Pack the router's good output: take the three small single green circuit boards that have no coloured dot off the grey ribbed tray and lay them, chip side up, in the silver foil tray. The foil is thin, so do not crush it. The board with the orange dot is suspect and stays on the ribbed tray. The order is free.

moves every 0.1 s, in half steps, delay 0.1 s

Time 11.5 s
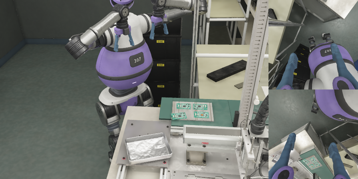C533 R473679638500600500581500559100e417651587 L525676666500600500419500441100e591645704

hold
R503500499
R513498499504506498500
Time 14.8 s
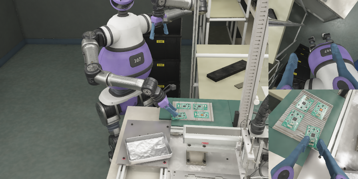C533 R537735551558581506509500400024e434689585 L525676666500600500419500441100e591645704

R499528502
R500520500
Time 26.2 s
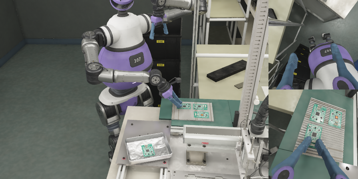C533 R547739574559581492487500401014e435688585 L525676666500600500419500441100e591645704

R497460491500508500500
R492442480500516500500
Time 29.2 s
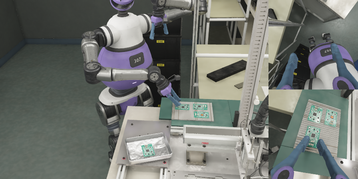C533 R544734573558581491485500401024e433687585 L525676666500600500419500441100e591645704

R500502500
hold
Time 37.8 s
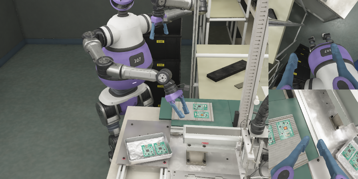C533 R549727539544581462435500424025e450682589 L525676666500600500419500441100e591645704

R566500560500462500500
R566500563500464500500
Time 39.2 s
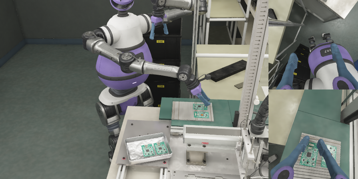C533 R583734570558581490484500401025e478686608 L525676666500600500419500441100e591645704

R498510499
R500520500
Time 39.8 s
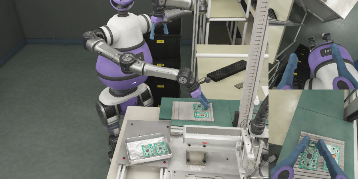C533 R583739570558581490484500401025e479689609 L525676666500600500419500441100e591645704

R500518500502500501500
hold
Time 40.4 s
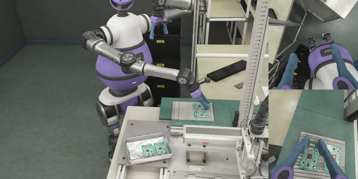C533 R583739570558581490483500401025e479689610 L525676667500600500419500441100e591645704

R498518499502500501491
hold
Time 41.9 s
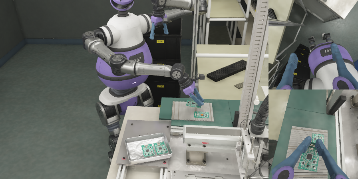C533 R571728558556581481468499405014e466684598 L525676666500600500419500441100e591645704

R421500428502534501500
R421500428500534500500
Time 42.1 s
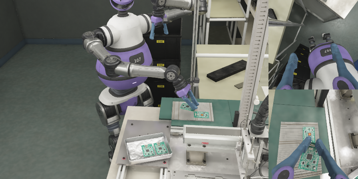C533 R559727549552581472453500412014e456683591 L525676666500600500419500441100e591645704

R421502428500532500500
R418502429500532500500
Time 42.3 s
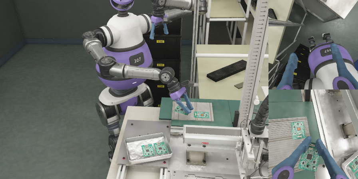C533 R553727543549581468445500417014e452683590 L525676666500600500419500441100e591645704

R418500429500534500500
R419500427500534500500
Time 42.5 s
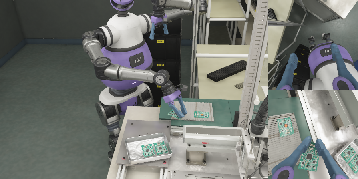C533 R544728535545581462435500424014e446682588 L525676666500600500419500441100e591645704

R421500428500534500500
R421500428499534502500
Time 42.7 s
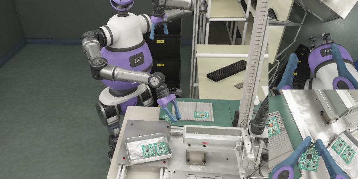C533 R535728527540581456426501433014e441682586 L525676666500600500419500441100e591645704

R418500429499534502500
R418500429500534500500
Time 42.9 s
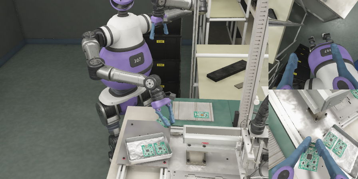C533 R526728519533581451418500443014e438682585 L525676666500600500419500441100e591645704

R418500429500534500500
R419500430500534500500
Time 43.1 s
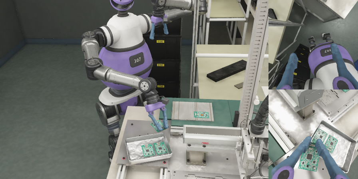C533 R516728511527581448411500455014e435681585 L525676666500600500419500441100e591645704

R419498430499534502500
R421500431499532502500
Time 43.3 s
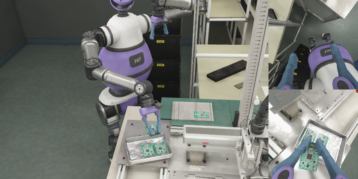C533 R507728503520581445406501467014e434681584 L525676666500600500419500441100e591645704

R429504437500522500500
R438510445500512500500
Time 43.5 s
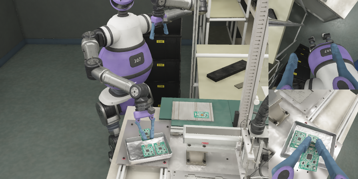C533 R499728496513581443403500478014e435681585 L525676666500600500419500441100e591645704

R452518457499506502500
R466524469
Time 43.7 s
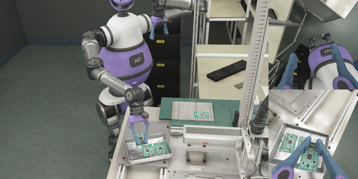C533 R492729490511581443402500481014e436681585 L525676666500600500419500441100e591645704

R480526484
R493522495
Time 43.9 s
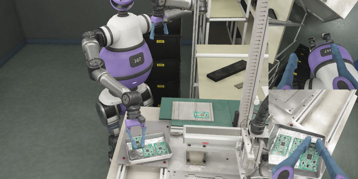C533 R489733487511581442402500481014e438683585 L525676666500600500419500441100e591645704

R500512500
hold
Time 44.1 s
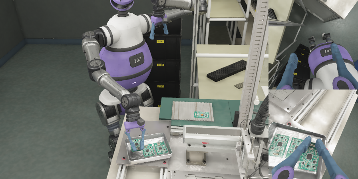C533 R489734487511581442402500481014e438684585 L525676666500600500419500441100e591645704

R500500500
hold
R500502500
R499510497
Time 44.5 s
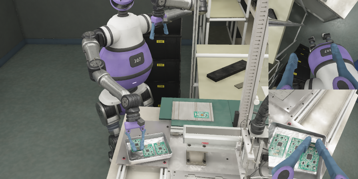C533 R489734487511581442402500481014e438684585 L525676666500600500419500441100e591645704

R498518496
R498526496
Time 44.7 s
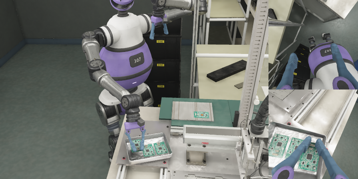C533 R489735487511581442402500481014e439684586 L525676666500600500419500441100e591645704

R497532498500498500500
R500528500
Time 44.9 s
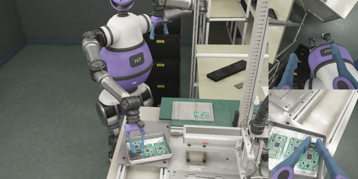C533 R488738486511581442402500481014e440686586 L525676666500600500419500441100e591645704

R500522500
R500516500
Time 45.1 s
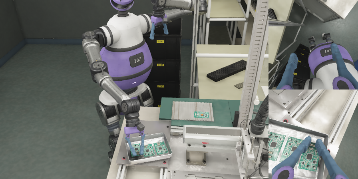C533 R488741486511581442402500480014e441687587 L525676666500600500419500441100e591645704

R500512500
hold
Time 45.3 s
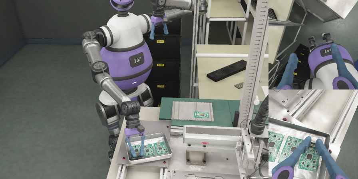C533 R488743486511581442402500480014e442689587 L525676666500600500419500441100e591645704

hold
hold
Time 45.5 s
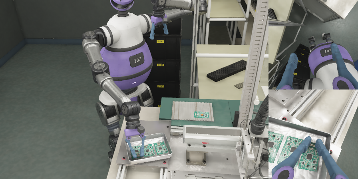C533 R488744486511581442402500480014e442689587 L525676666500600500419500441100e591645704

R500500500500500500514
R500500500500500500508
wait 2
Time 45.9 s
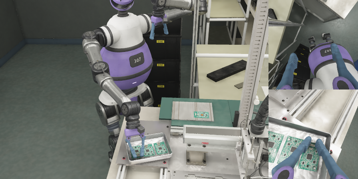C533 R488744486511581442402500480014e442689587 L525676666500600500419500441100e591645704

hold
hold
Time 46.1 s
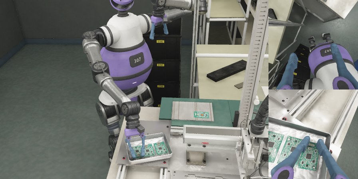C533 R488744486511581442402500480022e442689587 L525676666500600500419500441100e591645704

R500494500
R500480500
R500458500
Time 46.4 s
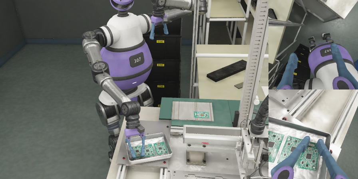C533 R488743486511581442402499480022e441688587 L525676666500600500419500441100e591645704

R498438503
R496424512501500498540
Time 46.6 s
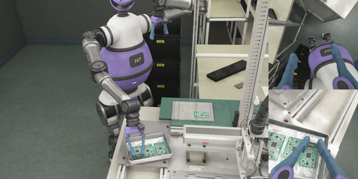C533 R488739486511581442402500480022e440686586 L525676666500600500419500441100e591645704

R493416524501500498540
R493420532500500500540
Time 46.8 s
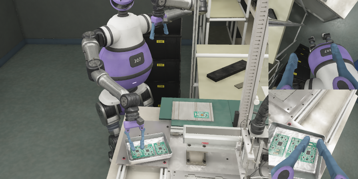C533 R488731488512581442402500480022e435682585 L525676666500600500419500441100e591645704

R493430534500500500540
R493442534502500501540
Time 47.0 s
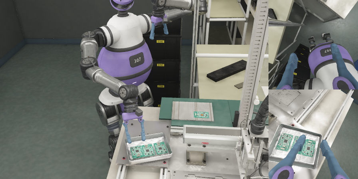C533 R487722491512581442402500480060e428678583 L525676666500600500419500441100e591645704

R494454530
R495464521
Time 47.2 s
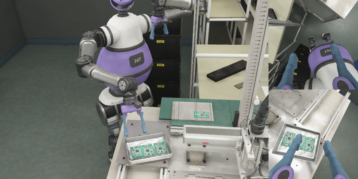C533 R486715495511581442402500480077e423675583 L525676666500600500419500441100e591645704

R498474513
R499486509
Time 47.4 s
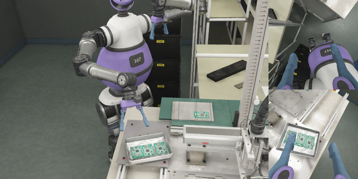C533 R486711497511581442402500480100e420674583 L525676666500600500419500441100e591645704

hold
hold
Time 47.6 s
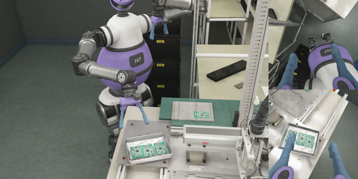C533 R486709499511581442402500480100e420673583 L525676666500600500419500441100e591645704

hold
hold
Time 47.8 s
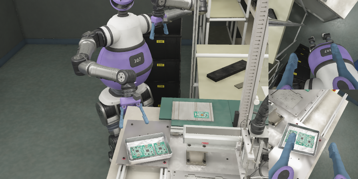C533 R486709499511581442402500480100e420673583 L525676666500600500419500441100e591645704

hold
hold
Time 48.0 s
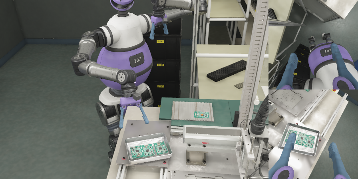C533 R486709499511581442402500480100e420673583 L525676666500600500419500441100e591645704

hold
hold
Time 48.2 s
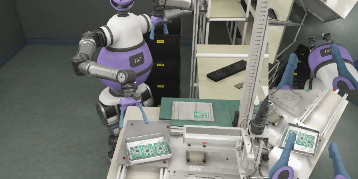C533 R486709499511581442402500480100e420673583 L525676666500600500419500441100e591645704

hold
hold
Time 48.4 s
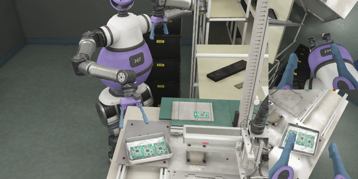C533 R486709499511581442402500480100e420673583 L525676666500600500419500441100e591645704

done
